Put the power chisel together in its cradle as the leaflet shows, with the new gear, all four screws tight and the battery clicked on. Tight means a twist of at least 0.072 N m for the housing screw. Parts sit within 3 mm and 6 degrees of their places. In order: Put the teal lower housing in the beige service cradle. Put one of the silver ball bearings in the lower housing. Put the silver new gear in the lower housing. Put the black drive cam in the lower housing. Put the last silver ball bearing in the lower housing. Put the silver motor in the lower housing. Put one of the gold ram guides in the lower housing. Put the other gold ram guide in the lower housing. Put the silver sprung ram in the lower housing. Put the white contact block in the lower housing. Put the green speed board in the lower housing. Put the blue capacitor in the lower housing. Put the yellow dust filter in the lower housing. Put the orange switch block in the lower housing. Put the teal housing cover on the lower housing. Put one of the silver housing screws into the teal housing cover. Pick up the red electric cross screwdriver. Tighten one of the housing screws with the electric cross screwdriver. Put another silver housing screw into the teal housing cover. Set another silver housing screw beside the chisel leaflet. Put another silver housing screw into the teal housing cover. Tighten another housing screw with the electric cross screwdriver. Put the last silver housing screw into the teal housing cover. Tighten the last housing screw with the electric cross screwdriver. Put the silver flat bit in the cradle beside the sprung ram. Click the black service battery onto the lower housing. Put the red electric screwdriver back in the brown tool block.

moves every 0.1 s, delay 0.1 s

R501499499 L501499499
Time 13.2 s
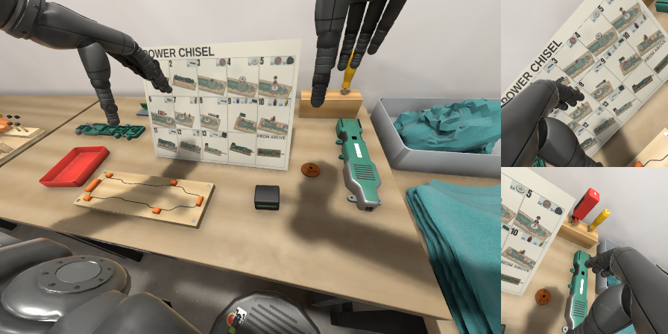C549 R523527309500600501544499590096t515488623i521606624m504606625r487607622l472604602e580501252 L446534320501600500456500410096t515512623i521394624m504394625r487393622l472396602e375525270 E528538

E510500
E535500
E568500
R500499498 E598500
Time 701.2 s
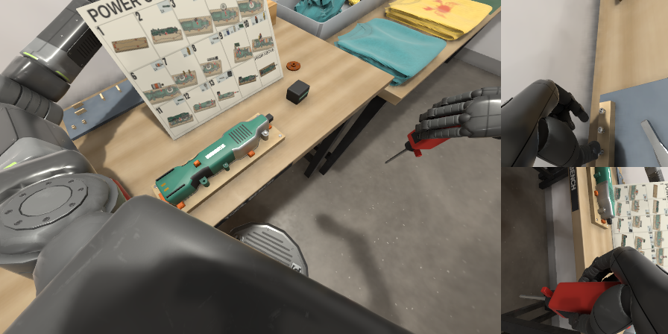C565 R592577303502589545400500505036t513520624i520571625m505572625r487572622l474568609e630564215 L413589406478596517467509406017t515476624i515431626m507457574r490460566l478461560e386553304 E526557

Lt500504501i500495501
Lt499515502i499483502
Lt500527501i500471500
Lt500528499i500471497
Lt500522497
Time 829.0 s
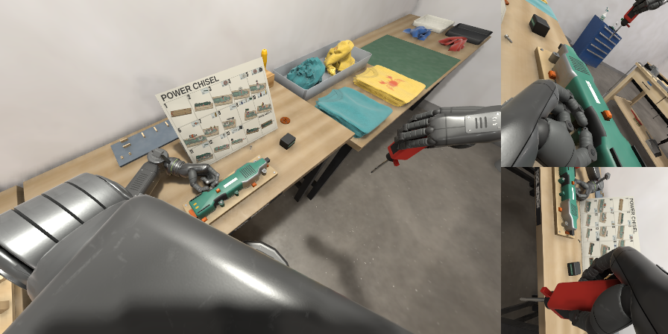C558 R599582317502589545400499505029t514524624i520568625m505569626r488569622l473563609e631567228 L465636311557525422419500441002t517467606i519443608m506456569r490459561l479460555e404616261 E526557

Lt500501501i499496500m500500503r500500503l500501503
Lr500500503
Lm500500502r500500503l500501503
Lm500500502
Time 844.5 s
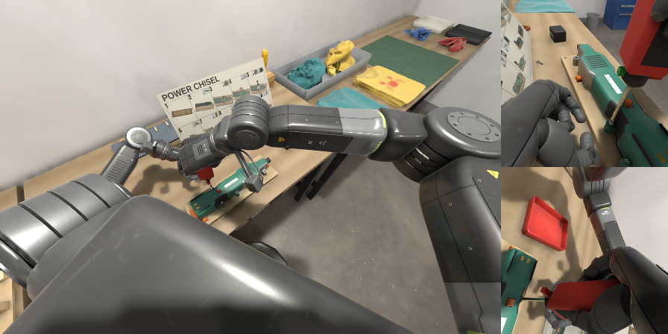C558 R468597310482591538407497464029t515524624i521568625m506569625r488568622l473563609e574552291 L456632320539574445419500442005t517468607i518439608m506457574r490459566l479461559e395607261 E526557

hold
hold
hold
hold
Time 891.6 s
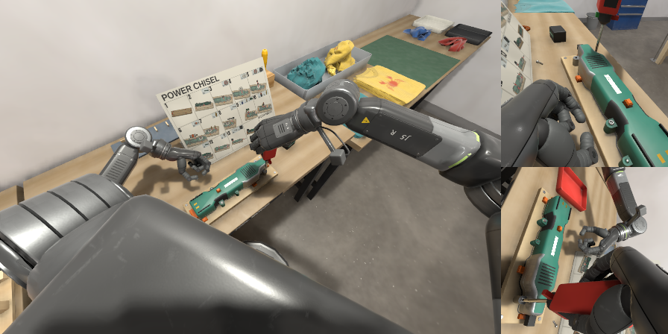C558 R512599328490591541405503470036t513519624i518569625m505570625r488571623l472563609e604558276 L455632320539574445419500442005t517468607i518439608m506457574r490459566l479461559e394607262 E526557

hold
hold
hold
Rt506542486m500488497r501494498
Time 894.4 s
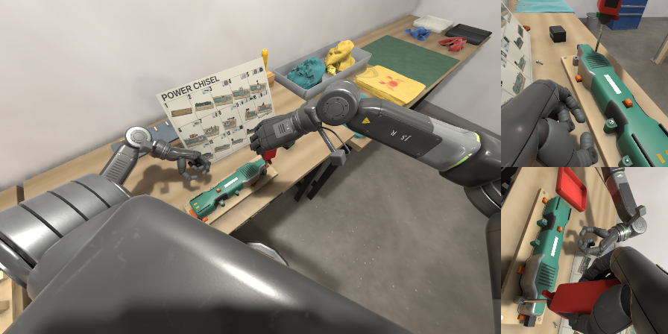C558 R513599328490591541405503470036t513519625i519569626m506571626r489572622l472563609e604558276 L455632320539574445419500442005t517468607i518439608m506457574r490459566l479461559e394607262 E526557

hold
hold
hold
hold
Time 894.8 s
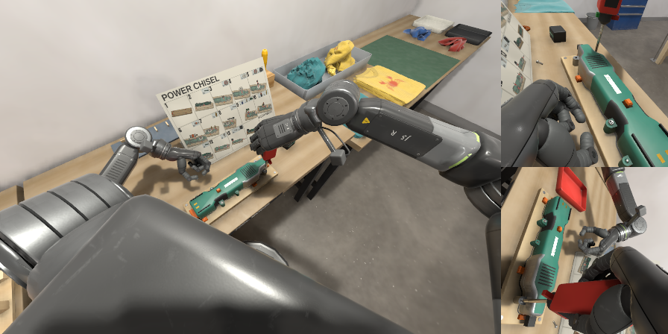C558 R513599328490591541405503470036t513519625i519569626m506571626r489572622l472563609e604558276 L455632320539574445419500442005t517468607i518439608m506457574r490459566l479461559e394607262 E526557

hold
hold
hold
hold
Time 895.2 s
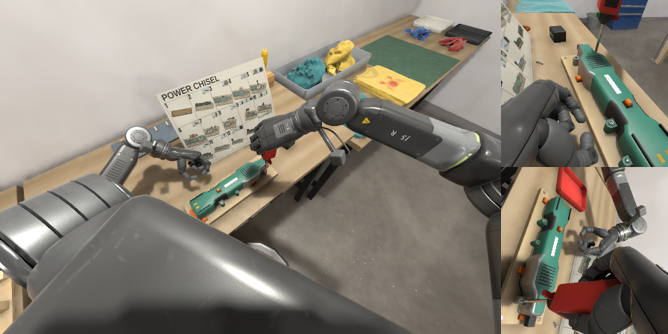C558 R513599327490591541405503470036t513519625i519569626m506571626r489572622l472563609e604558276 L455632320539574445419500442005t517468607i518439608m506457574r490459566l479461559e394607262 E526557

hold
hold
hold
hold
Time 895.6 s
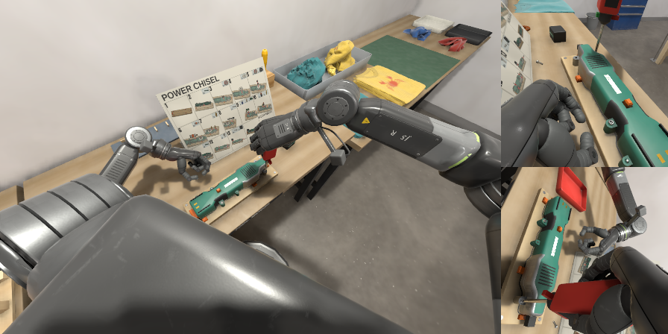C558 R513599328490591541405503470036t513519625i519569626m506571626r489572622l472563609e604558276 L455632320539574445419500442005t517468607i518439608m506457574r490459566l479461559e394607262 E526557

hold
hold
hold
hold
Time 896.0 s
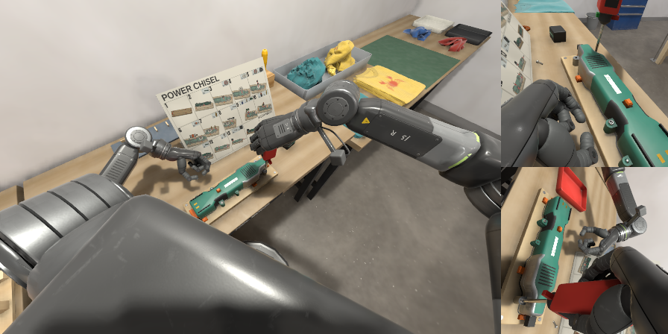C558 R513599327490591541405503470036t513519625i519569626m506571626r489572622l472563609e604558276 L455632320539574445419500442005t517468607i518439608m506457574r490459566l479461559e394607262 E526557

hold
hold
hold
hold
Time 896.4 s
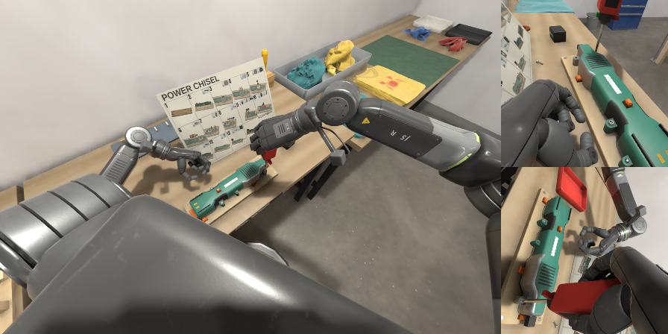C558 R513599328490591541405503470036t513519625i519569626m506571626r489572622l472563609e604558276 L455632320539574445419500442005t517468607i518439608m506457574r490459566l479461559e394607262 E526557

hold
Ri500477492m499486495r500495499
hold
hold
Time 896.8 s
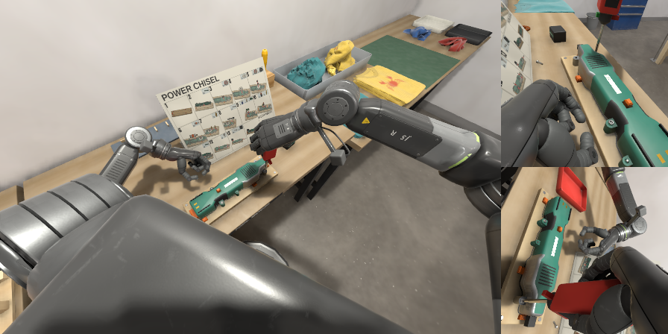C558 R513599327490591541405503470036t513519625i519569626m505571626r489572622l472563609e604558276 L455632320539574445419500442005t517468607i518439608m506457574r490459566l479461559e394607262 E526557

hold
hold
hold
hold
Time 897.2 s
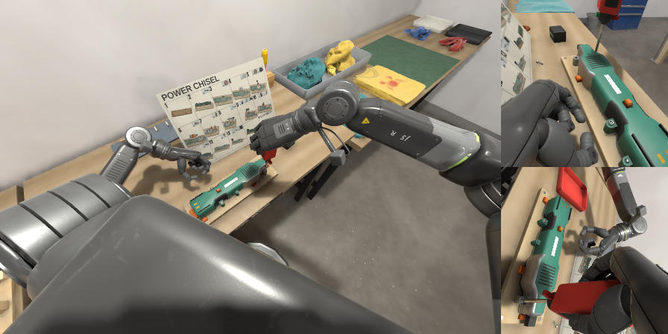C558 R513599328490591541405503470036t513519625i519569626m505571626r489571622l472563609e604558276 L455632320539574445419500442005t517468607i518439608m506457574r490459566l479461559e394607262 E526557

hold
hold
hold
hold
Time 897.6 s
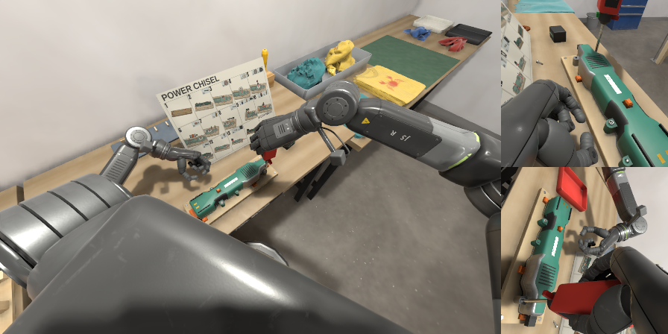C558 R513599328490591541405503470036t513519625i519569625m505571626r489571622l472563609e604558276 L455632320539574445419500442005t517468607i518439608m506457574r490459566l479461559e394607262 E526557

Rt506542485
hold
hold
hold
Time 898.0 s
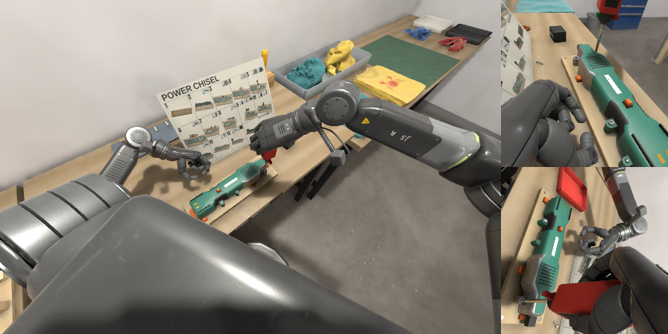C558 R513599328490591541405503470036t512519624i519569625m504571626r489572622l472563609e604558276 L455632320539574445419500442005t517468607i518439608m506457574r490459566l479461559e394607262 E526557

R501501500
hold
hold
hold
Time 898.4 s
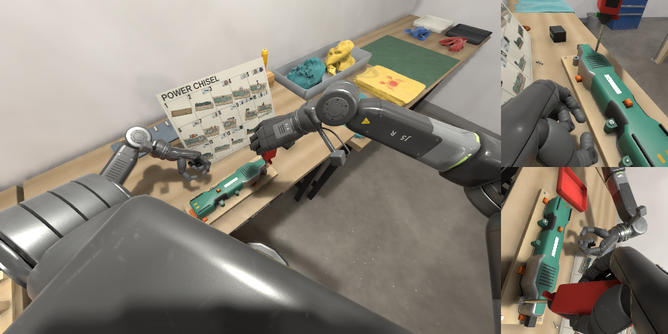C558 R513599327490591541405503470036t511519624i519569625m505571626r489572622l472563609e604558276 L455632320539574445419500442005t517468607i518439608m506457574r490459566l479461559e394607262 E526557

hold
hold
R501501501
hold
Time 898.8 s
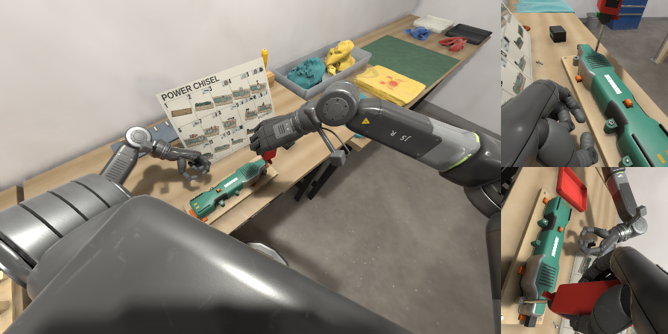C558 R513599327490591541405503470036t512519625i519569625m504571626r489572622l472563609e604558276 L455632320539574445419500442005t517468607i518439608m506457574r490459566l479461559e394607262 E526557

hold
R501502501
Rt510542485r500495499
R501502501
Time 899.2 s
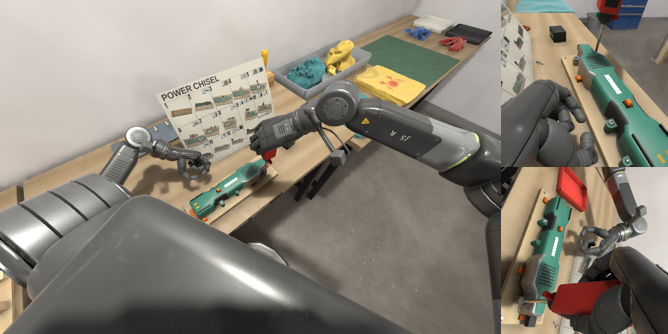C558 R513599328490591541405503470036t511519624i519569625m504571626r489572622l472563609e604558276 L455632320539574445419500442005t517468607i518439608m506457574r490459566l479461559e394607262 E526557

hold
hold
hold
hold
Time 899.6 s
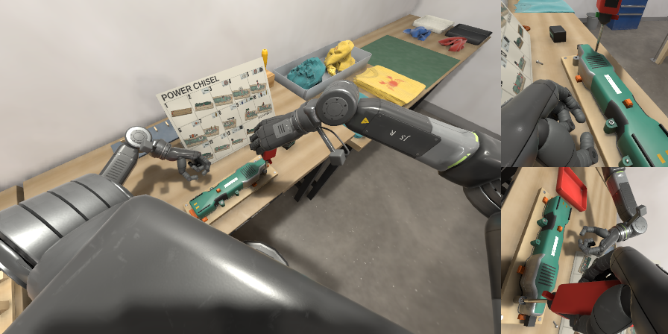C558 R512599328490591541405503470036t512519625i519569625m504571626r488571622l472563609e604558276 L455632320539574445419500442005t517468607i518439608m506457574r490459566l479461559e394607262 E526557

hold
R501502499
hold
hold
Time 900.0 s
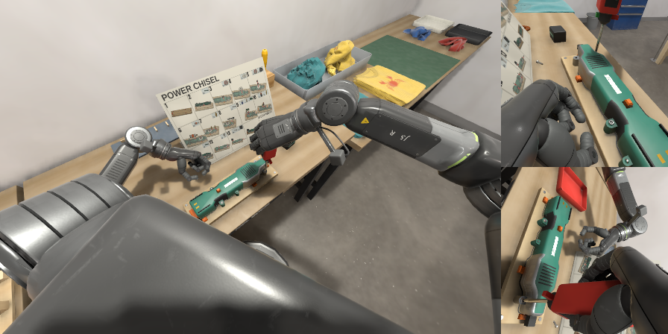C558 R513599327490591541405503470036t512519625i519569625m504571625r488571622l472563609e604558276 L455632320539574445419500442005t517468607i518439608m506457574r490459566l479461559e394607262 E526557

hold
hold
hold
R501503501
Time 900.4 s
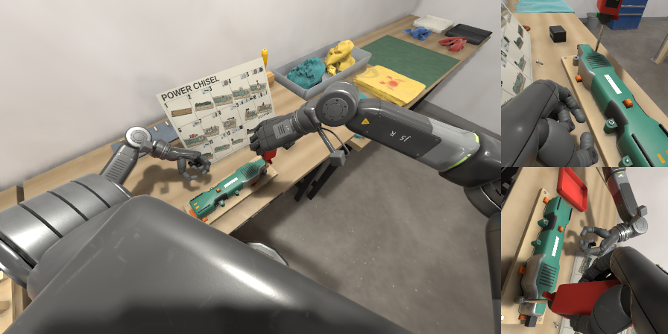C558 R512599327490591541405503470036t512519624i519569625m504571626r488571622l472563609e604558276 L455632320539574445419500442005t517468607i518439608m506457574r490459566l479461559e394607262 E526557

hold
hold
hold
hold
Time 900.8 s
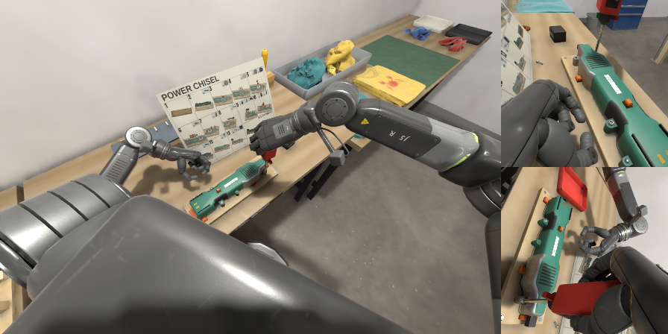C558 R512599328490591541405503470036t512519624i519569625m504571625r488571622l472563609e604558276 L455632320539574445419500442005t517468607i518439608m506457574r490459566l479461559e394607262 E526557

hold
hold
hold
hold
